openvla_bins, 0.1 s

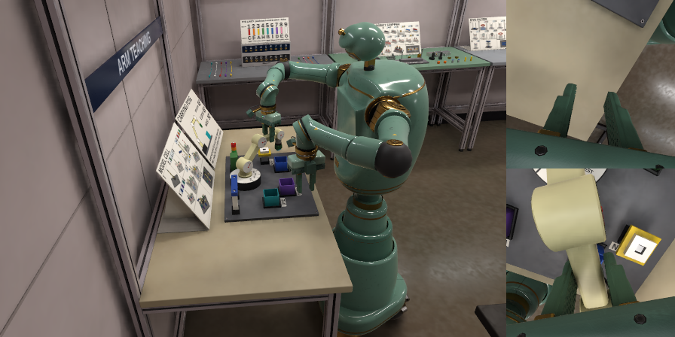R 68 -133 1634, 5 87 49, -64 -35 69, 30. L 173 63 1239, 5 87 50, 96 -17 20, 33. Base. Camera 1727, -5 -87 -50

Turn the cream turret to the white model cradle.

121 125 133 127 113 119 68 128 128 128 128 128 128 75 128 128 128
